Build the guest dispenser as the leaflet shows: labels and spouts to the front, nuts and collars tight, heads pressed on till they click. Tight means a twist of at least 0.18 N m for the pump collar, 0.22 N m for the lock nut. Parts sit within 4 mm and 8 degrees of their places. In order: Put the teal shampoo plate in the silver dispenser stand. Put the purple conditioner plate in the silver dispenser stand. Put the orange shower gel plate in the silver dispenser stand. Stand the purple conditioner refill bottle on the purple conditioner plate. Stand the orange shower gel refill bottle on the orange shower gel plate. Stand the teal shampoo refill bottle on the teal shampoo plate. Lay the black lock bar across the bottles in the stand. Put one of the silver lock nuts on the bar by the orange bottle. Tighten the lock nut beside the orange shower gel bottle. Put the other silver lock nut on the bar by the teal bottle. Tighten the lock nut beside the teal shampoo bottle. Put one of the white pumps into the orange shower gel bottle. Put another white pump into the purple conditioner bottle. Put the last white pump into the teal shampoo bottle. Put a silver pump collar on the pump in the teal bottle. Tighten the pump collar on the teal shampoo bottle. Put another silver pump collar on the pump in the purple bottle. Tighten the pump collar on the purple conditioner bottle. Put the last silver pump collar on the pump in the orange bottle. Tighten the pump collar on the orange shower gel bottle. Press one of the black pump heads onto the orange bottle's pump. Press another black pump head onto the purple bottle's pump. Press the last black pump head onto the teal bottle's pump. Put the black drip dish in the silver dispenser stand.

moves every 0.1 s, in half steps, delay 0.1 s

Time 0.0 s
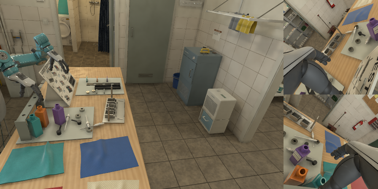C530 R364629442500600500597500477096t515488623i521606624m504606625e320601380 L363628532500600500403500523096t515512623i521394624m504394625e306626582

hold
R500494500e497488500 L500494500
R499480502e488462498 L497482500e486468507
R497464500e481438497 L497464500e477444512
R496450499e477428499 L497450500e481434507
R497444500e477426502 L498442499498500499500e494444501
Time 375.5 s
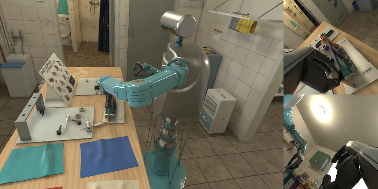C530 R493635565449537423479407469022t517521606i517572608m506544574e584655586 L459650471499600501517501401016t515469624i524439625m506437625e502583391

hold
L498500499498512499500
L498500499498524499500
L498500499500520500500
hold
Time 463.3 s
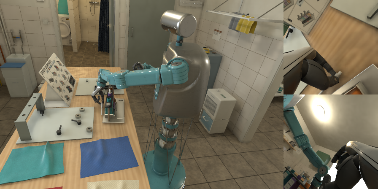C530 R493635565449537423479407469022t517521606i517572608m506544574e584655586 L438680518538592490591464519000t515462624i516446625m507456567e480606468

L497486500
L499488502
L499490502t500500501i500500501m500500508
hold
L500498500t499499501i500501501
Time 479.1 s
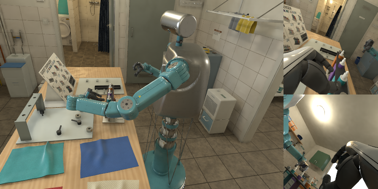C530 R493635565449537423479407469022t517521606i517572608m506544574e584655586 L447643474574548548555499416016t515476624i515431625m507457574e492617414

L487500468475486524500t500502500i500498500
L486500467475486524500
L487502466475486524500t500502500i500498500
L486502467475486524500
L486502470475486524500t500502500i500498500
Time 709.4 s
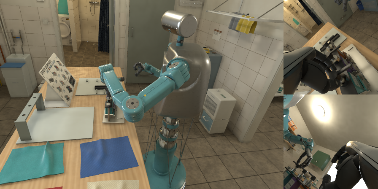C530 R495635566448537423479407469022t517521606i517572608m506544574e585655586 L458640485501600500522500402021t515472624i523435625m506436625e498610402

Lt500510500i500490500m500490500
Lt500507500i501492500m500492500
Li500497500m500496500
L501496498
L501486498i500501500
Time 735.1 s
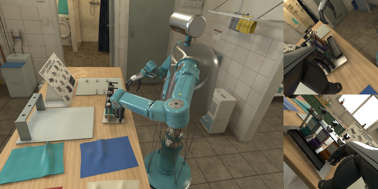C530 R495657537481598494407481468052t515514624i521580625m504580625e556646605 L479655445501600500522500402037t515480624i524427625m506427625e539596381

R507494516t500485500i500515500m500515500
Rt500482500i500517500m500517500
Rt500483499i500513500m500517500
Ri500508500
Ri500505499
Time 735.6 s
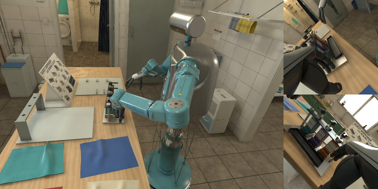C530 R496656540481598494408480466096t515491624i521602625m504603626e559644610 L479655445501600500522500402037t515480624i524427625m506427625e539596381

hold
R500500503 L500500497t500503500i500496500m500496500
R500500513 L500496487t500504500
R501498524 L501490477t500503500
R499496538 L504486467t500507500i500494500m500493500
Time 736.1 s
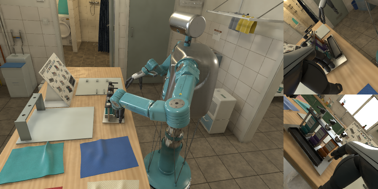C530 R496656542482598494408481467096t515488623i521605624m504606626e559644611 L479655443501600500522500402043t515482624i524424625m506424625e539595381

R496496551 L506484458t500503500i500498500m500497500
R495496559 L504482454t500507500i500493500m500493500
R495494559 L504484454t501502500i500498500m500499500
R495494559 L504484454t501507500i500493500m500494500
R497494560 L504486454t500502500i500498500m500498500
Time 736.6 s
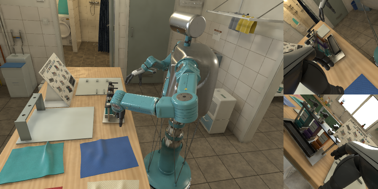C530 R495654556481598494408480466096t515488623i521606624m504606626e565636623 L481650432501600501522500402056t515488624i524418625m506417625e544587378

R497494560 L502488463t500507500i500493500m500493500
R495494556 L502490473t500511500i500490500m500489500
R497496541 L499494486t500516500i500486500m500485500
R498498527 L499498494t500517499i500484499m500483500
R498500512
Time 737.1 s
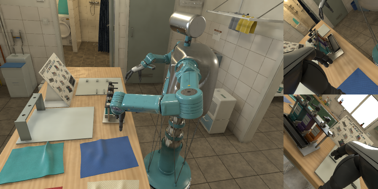C530 R494653569482598494408480466096t515488623i521606624m504606626e573624634 L481648425501600501522500402086t515504625i524403626m506403626e547582377

R499500504 Li500494499
hold
hold
hold
hold
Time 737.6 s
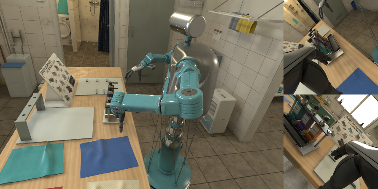C530 R494653570481598494408480466096t515488623i521606624m504606626e574623635 L481648425501600500522500402096t515512623i524394624m506394625e547582377

hold
hold
hold
hold
hold
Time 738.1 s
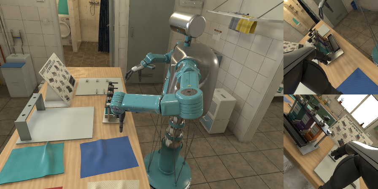C530 R494653570481598494408480466096t515488623i521606624m504606626e574623635 L481648425501600500522500402096t515512623i524394624m506394625e547582377

hold
hold
hold
hold
hold
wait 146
done
